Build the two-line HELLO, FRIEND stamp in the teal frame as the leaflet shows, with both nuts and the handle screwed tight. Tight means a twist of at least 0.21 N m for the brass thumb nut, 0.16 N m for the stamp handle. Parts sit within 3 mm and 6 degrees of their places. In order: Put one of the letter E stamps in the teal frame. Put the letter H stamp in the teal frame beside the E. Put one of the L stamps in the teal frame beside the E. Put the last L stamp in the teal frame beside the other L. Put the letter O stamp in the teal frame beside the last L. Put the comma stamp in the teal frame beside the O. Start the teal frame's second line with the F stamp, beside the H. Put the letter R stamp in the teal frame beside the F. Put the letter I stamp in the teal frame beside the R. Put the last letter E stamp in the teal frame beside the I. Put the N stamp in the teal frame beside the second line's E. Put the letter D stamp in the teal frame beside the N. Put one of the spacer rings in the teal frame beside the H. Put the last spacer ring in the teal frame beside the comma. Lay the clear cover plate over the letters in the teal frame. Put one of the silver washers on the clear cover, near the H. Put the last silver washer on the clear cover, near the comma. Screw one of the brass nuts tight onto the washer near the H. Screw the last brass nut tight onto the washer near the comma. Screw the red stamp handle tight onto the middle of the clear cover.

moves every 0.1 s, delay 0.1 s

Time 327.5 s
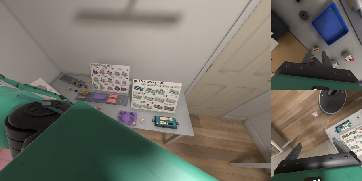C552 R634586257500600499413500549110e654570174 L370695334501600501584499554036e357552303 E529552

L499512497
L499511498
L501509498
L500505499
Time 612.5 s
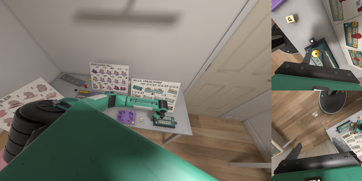C552 R634587256500600499413500549110e652569173 L548695323500600499568501573035e456631329 E529552

L499499500501448500500
L499499500500448500500
L499499499500448500500
L498500499501448500500
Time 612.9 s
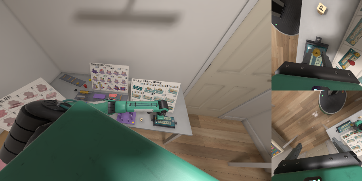C552 R634587256500600499413500549110e652569173 L549695323499600500499500600035e455638320 E529552

L499499499501448500500
L499499499500448500500
L499499499500449500500
L498500500501449500500
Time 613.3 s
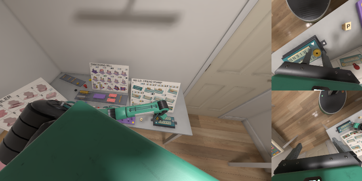C552 R634587256500600499413500549110e652569173 L548695323499600499429500571035e456645308 E529552

L499500500501448500500
L499500499500454500500e510509474
L499499499500464500500
L499499500501477500500
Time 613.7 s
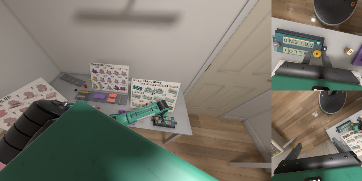C552 R634587256500600499413500549110e652569174 L548695323500600499400500506035e460651295 E529552

hold
L499499500500498500500
L499499500500500500500
hold
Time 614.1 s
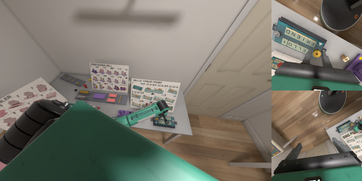C552 R634586256500600499413500549110e652570174 L548695323500600499401500485035e461652291 E529552

hold
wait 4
L498500500
L498501500500500500465
hold
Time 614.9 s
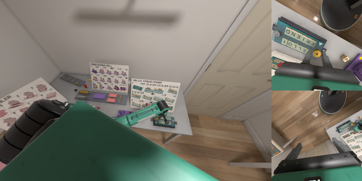C552 R634586256500600499413500549110e652569174 L548695323500600499401499485034e461651291 E529552

hold
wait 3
L499500499500511500500
L499500500500523500500
L499499500500537500500
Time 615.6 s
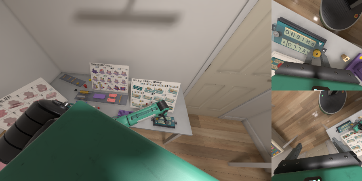C552 R634586256500600499413500549110e652570174 L548696323499600500400499495026e460651294 E529552

L499499500500546500500
L499499500500551500500
L498499500500552500500e493485535
L498499500500552500500
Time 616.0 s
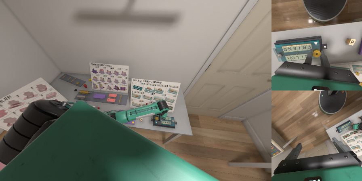C552 R634586256500600499413500549110e653570174 L548695323499600500414499551026e457648303 E529552

L498499500500550500500
L499499499499542500500
L499499499500530500500
L499499499500516500500
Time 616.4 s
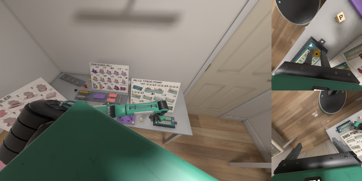C552 R634586256500600499413500549110e653569173 L548695322499600500467500595026e455641315 E529552

hold
L499498500500501500500
hold
hold
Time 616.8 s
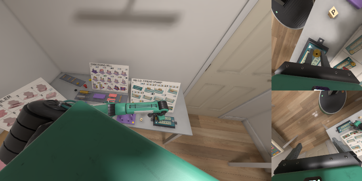C552 R634586256500600499413500549110e652569173 L548695322499600500482500598026e455640317 E529552

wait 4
L499497500500511499500
L499497499500523499500
L499498499500536500500
L499498499500546500500
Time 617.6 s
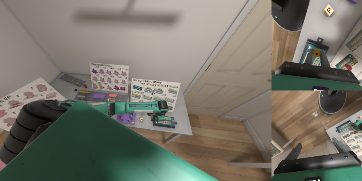C552 R634586256500600499413500549110e652569173 L548695322499600500497500600025e455639320 E529552

L498498500500551500500
L499498500500552500500
L499498501500552500500
L498498501500551500500
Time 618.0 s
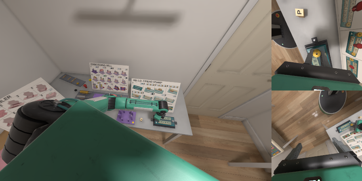C552 R634586256500600499413500549110e652569173 L548695322499600500564500577025e456632328 E529552

L498498500500542499500
L499498500500530499500
L499498500500516500500
hold
